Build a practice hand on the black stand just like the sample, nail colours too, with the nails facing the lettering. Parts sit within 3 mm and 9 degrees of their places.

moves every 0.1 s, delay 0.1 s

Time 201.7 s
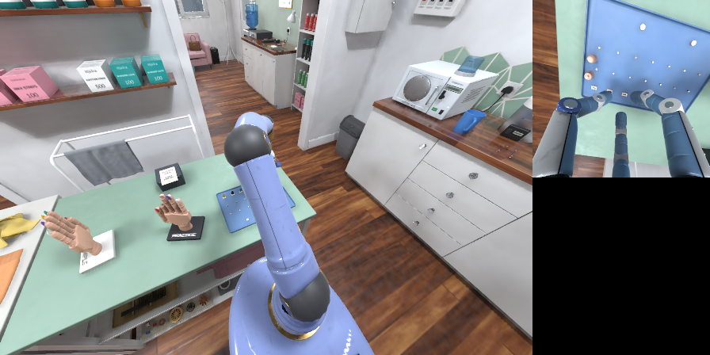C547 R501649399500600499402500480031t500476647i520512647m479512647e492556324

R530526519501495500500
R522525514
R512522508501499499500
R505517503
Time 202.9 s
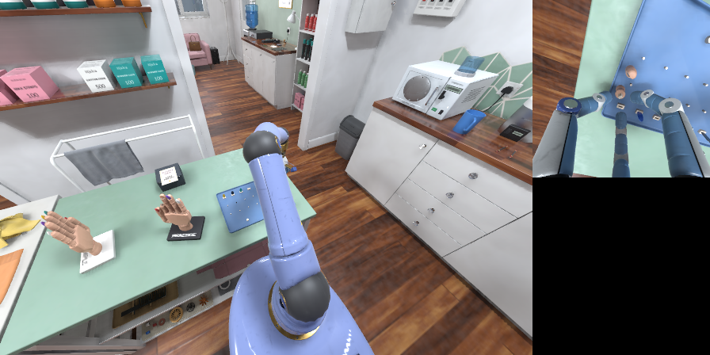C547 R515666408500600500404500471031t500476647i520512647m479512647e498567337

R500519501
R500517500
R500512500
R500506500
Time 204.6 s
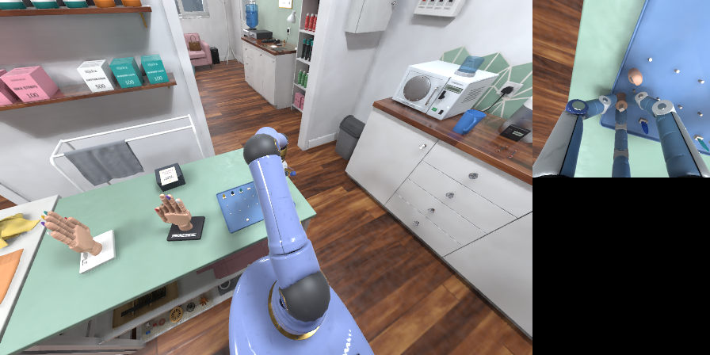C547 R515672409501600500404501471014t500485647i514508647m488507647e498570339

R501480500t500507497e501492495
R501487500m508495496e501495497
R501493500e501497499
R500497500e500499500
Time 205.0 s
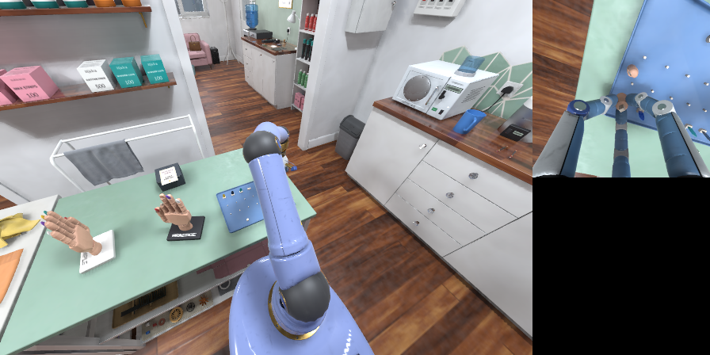C547 R516664409501600500404501471013t500486647i513508647m488507647e498567337

hold
hold
R495497497
R490494493
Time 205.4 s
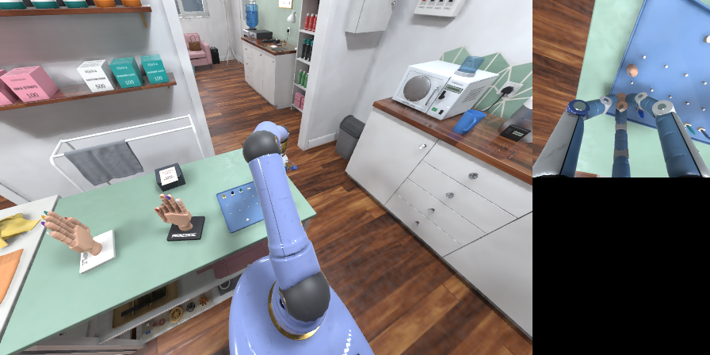C547 R515664409500600500404500471013t500486647i513508647m488507647e498567337

R481488487
R472483481500502501500
R462478475500505500500t500507497i490493495m509496495
R456474470499508500500e478479467
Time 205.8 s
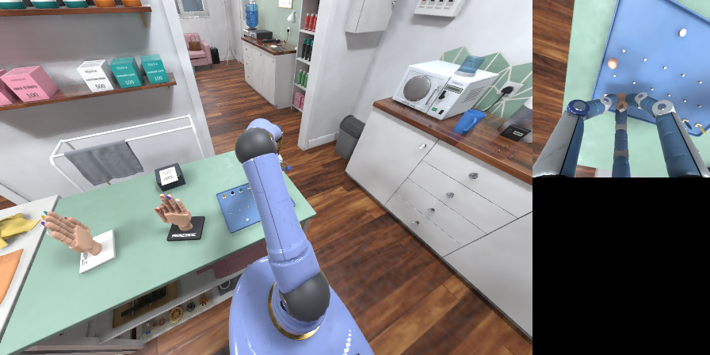C547 R506658403500600501404500473013t500486647i513508647m488507647e495561331

R451471467499513500500t500508496i489492494m509495495e478479462
R449469465499517500500t500509496i488491493m510494494e481479459
R449467464499520500500e484481459
R450467464499520500500e487483460
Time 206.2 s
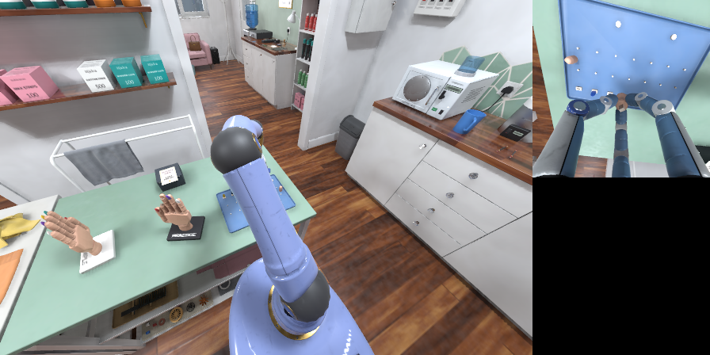C547 R486646389500600501400500492013t500486647i513508647m488507646e487552316

R451467464499521500500e490486461
R452467464499521500500e493488463
R452467463499521500500e495489465
R452467463499521500500e496491468
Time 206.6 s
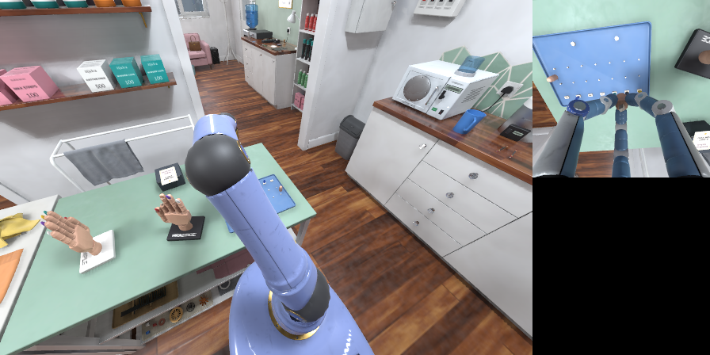C547 R464631372500600501403500525013t500486647i513508647m488506646e482544296

R449467463499521500500e495495471
R447467464500521501500e492499474
R446468465500522501500
R447470466499521500500
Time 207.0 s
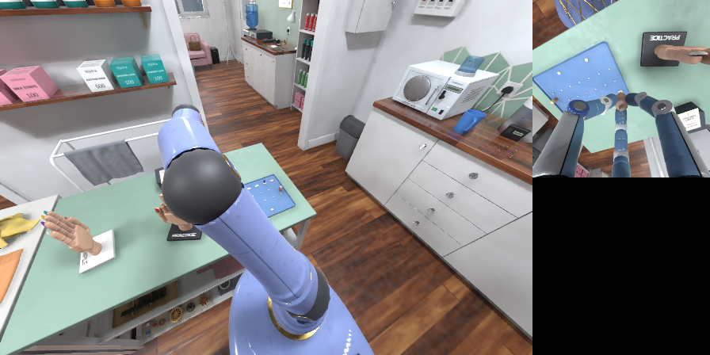C547 R442617357500600502415499553013t500486647i513507647m488506646e480543284

R446474468499520500500
R445478471499519500500
R447485478500516501500
R450494486500512501500e471523503
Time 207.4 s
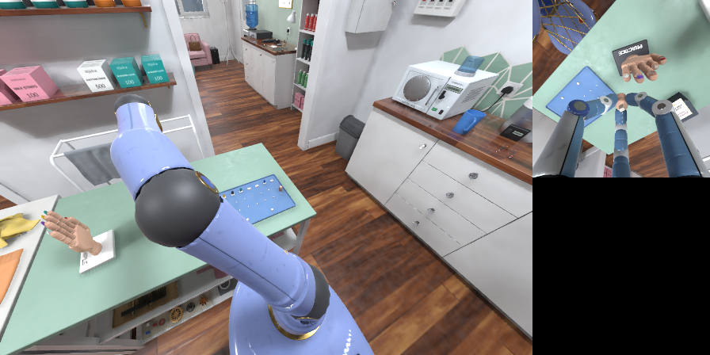C547 R423608346500600501431500572013t500486647i514507647m488506646e474546281

R458509493499508501500
R467523497499505501500
R480532500500503501500
R490534500
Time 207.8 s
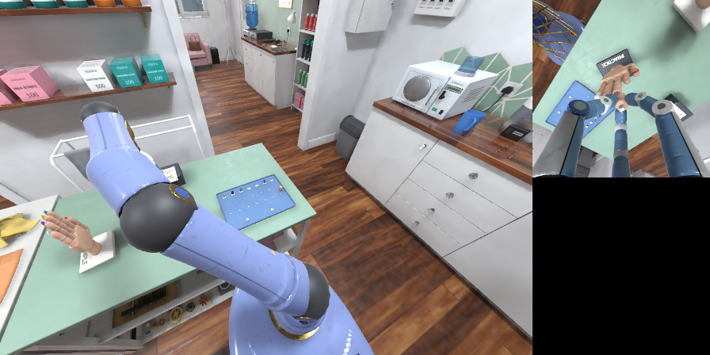C547 R407615343500600501439500579013t500486647i514507647m488506646e462556283

R496529500
R499520500
R500512501t501508496i488493494m508497496
R500506501500501500500t501507497i490494495m506498497
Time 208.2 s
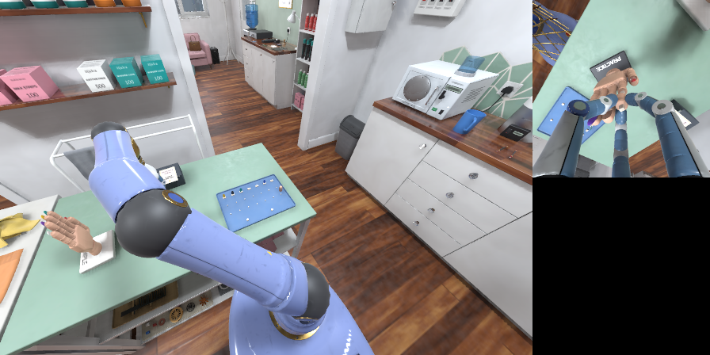C547 R405624343500600501439499579013t500486647i514507647m488506646e460558282

Rt501507497
Rt501507497i489494494m507497497
Rt501507497
R500500500
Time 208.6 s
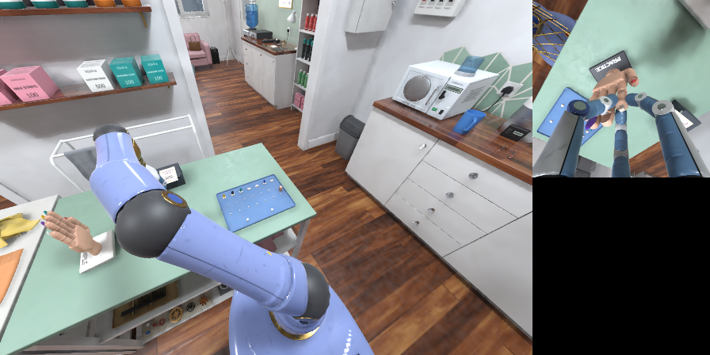C547 R405625343500600501440499580013t500486647i513508647m488507646e460558282

hold
hold
R500501500500502500500
R499503500499504501500
R499504501499504501500
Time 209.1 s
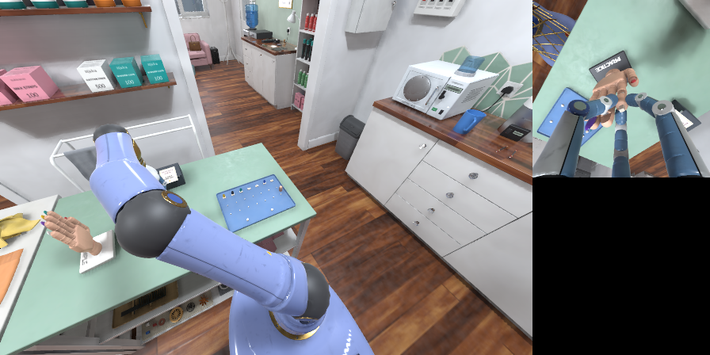C547 R405625343500600501441499581013t500486647i513508647m487507647e460558282

R500504501
R500503500
R500503499
R500504500
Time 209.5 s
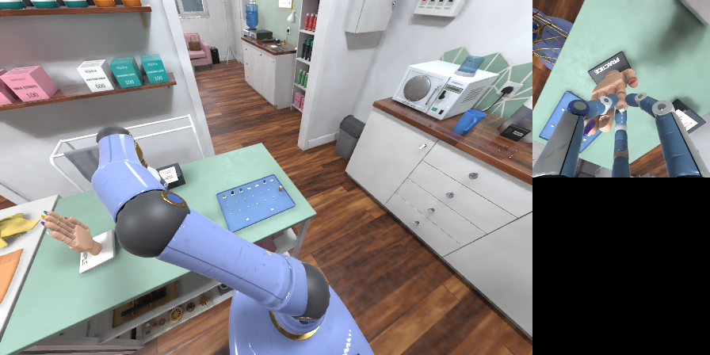C547 R405627343499600500444499583013t500486647i513508647m487507647e459559282

R500505500
hold
hold
hold
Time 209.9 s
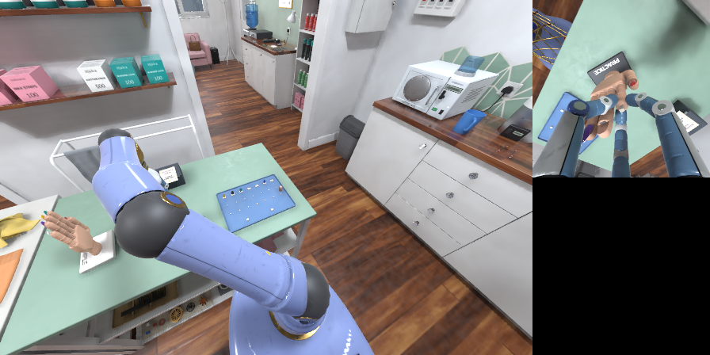C547 R405629343499600500444500583013t500486647i513508647m487507647e459559282

Rt500503498i495496497m504499498
Rt500501500i499500500m501500500
Rt500499500i501500500m499500500
Rt500498500i501501500m498501500
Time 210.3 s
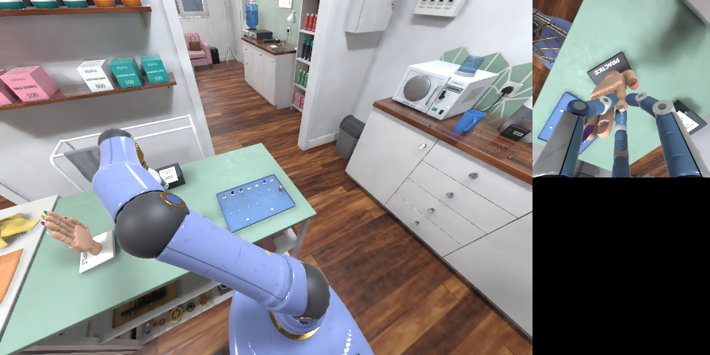C547 R405629343499600500444499583015t500485647i514509647m487507647e459559282

Rt500498500i502501500
Rt500497500m498502500
R500500500t500495500i504502500m496503500
Ri503501499
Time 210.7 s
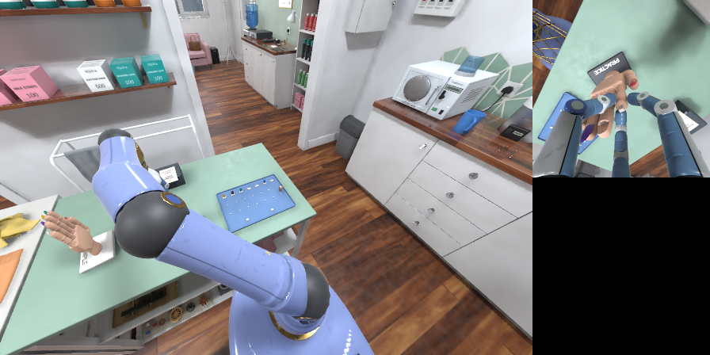C547 R405629343499600500444499583020t500482647i516510648m485509647e459559282

hold
hold
R500496500
R500491501
R502481501e501498500
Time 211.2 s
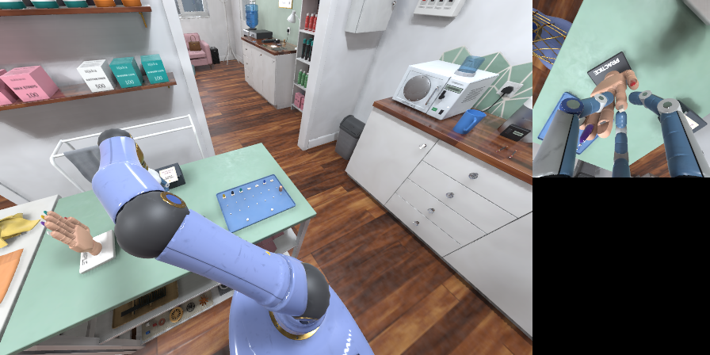C547 R405628343499600500444499583027t500479647i518511647m482511647e460559283

R503471501
R508466504500502500500
R517466510500506500500
R528475515500513500500t500498500i502501500m498501500
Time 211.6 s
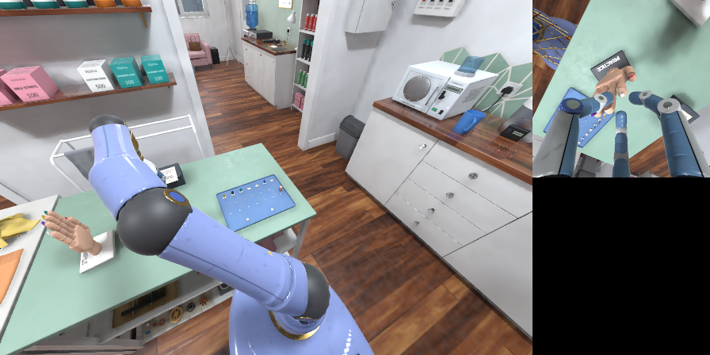C547 R406618344499600500444499583027t500479647i518511647m482511647e461557283

R539489520500520500500
R545500522500527499500
R543506521499531499500e507494498
R538509519499534500500e502498498
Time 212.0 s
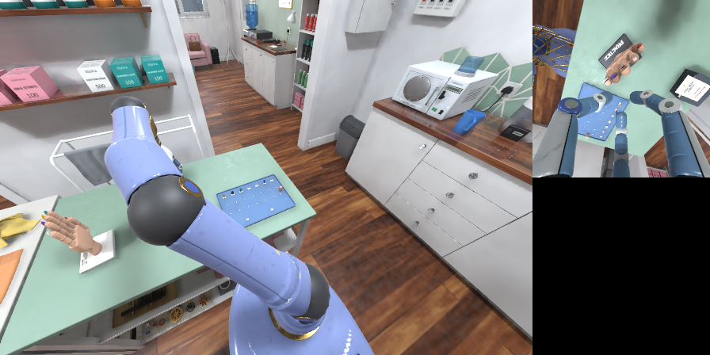C547 R421612351499600500469499595030t500477647i520512647m480512647e467552284

R536511518500535500500
R535513517500535499500
R534514515500534499500
R533515515500534499500
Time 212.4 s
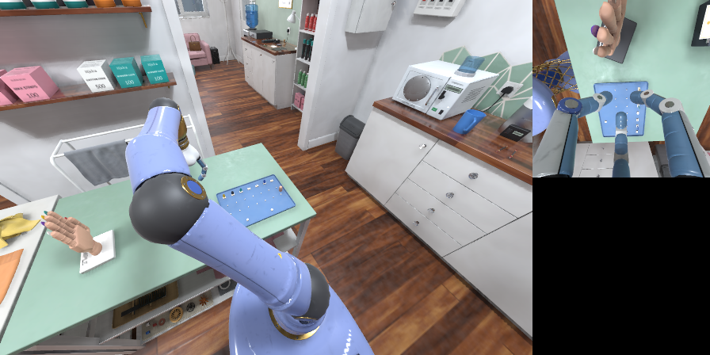C547 R438617360499600500524500597031t500477647i520512647m480512647e468551284

R534515516500535499500
R534515516500535499500e493508507
R533516516500535500500e492510507
R533516515501534500500e492510509
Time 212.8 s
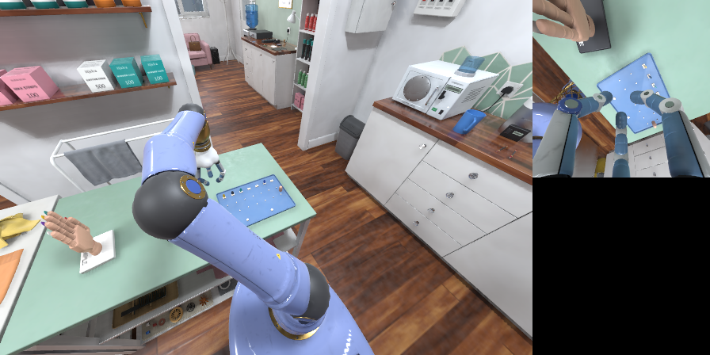C547 R450623365499600500563501577031t500477647i520512647m480512647e467553286

R533515514500534499500e493509511
R533515514500534499500e493510513
R533515515500535500500e493512515
R533515515500535500500
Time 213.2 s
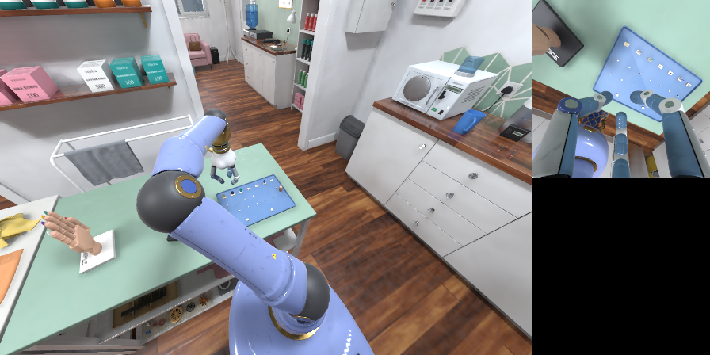C547 R464630372500600500593501538031t500477647i520512647m480512647e464557291

R532516515500534500500
R532517516500534499500
R532517516500534499500
R532518516501535499500e497518524
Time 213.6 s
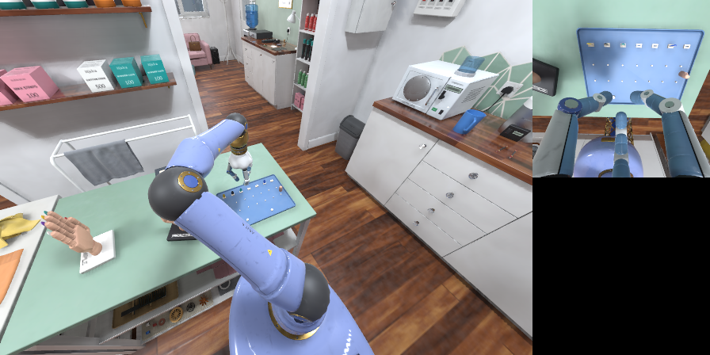C547 R477636378499600500599501488031t500477647i520512647m480512647e462562300

R531517516501535500500e498520524
R532517516501535500500
R534517515500534500500
R537518516500534500500
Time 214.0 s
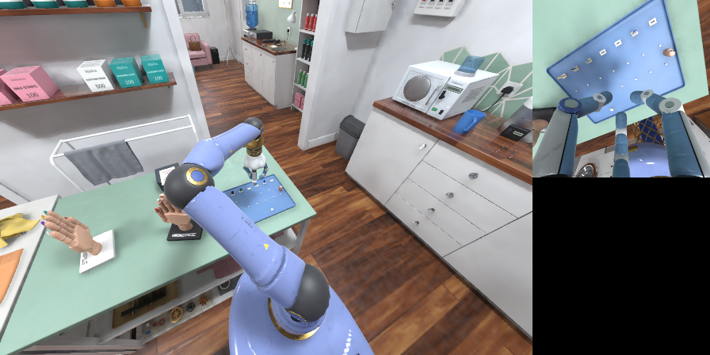C547 R493644386500600500577500436031t500477647i520512647m480512647e462571313

R541520518500534500500
R543523520500530499500e514522535
R542525520501522499500e516523534
R536526517501514500500e517520529
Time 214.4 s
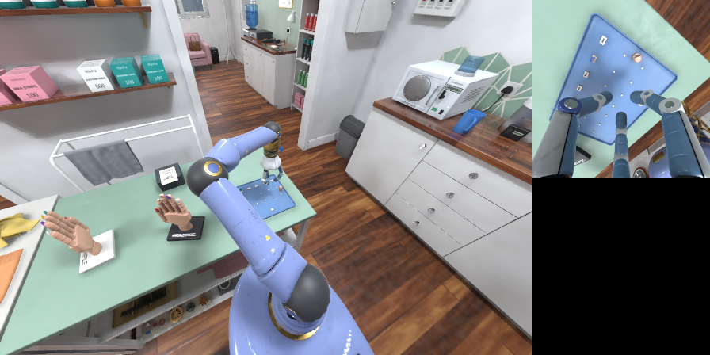C547 R507652393500600499544499410031t500477647i520512647m480512647e467577324

R527525513501507500500
R516521508501503500500
R506515505
R501510501
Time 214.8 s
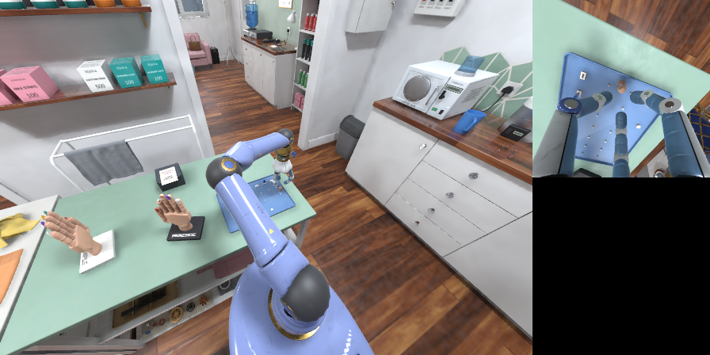C547 R519663399500600500531500405031t500477647i520512647m480512647e473585334

hold
hold
hold
R500505500
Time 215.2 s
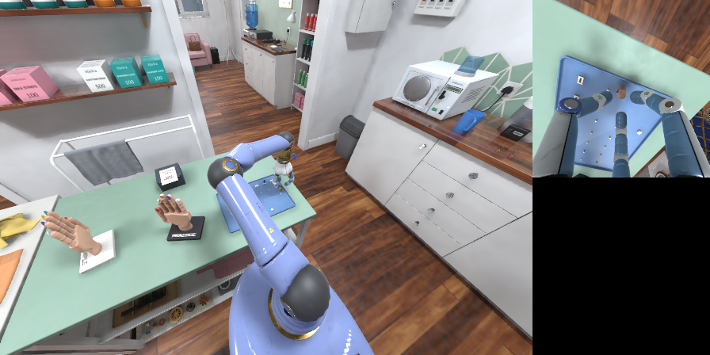C547 R519665399500600500531500405031t500477647i520512647m480512647e473586334

R500511500
R500517500
R500520499
R500517499
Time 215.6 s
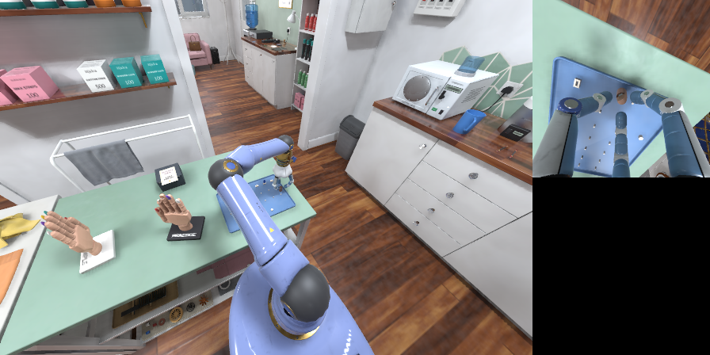C547 R519670399500600500531500405031t500477647i520512647m480512647e473587335

R499512500e497509501
R500506500
R500502500
hold
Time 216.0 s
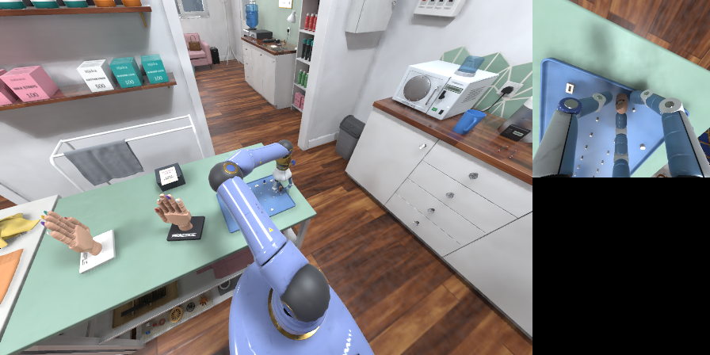C547 R519675399500600500531500405031t500477647i520512647m480512647e472591336

Rt500504500i498499500m503498500
Rt500506500i496498500m505497500
Rt500506500i496498500
Rt500506500i496497500m505497500
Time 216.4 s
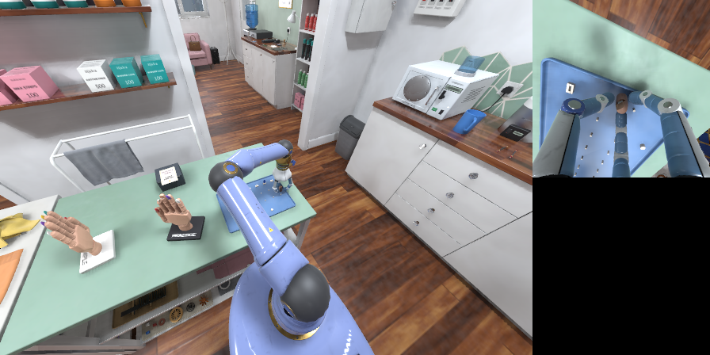C547 R519675399500600500531500405024t500481647i518510647m483510647e472591336

Rt500506500i496497500m505497500
Rt500506500i496497500m505497500
R500499500t500502499i498499499m502499499
R501495500t500504497i494497497m506497496
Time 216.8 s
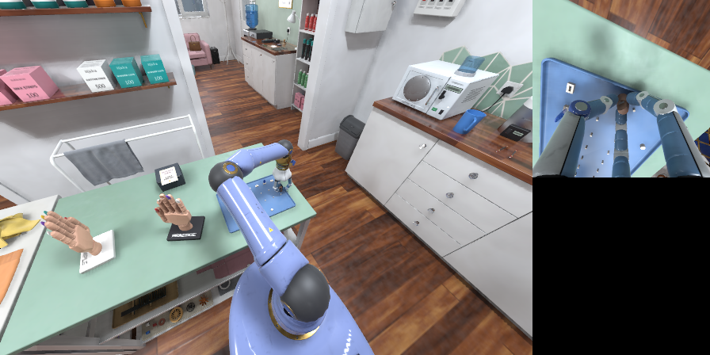C547 R519675399500600500531500405015t500486648i515509647m486508648e472591336

R501489500t500508495i490495494m510494494
R501481499t500509495i488493493m512493493
R500476499i489494494
R500479500
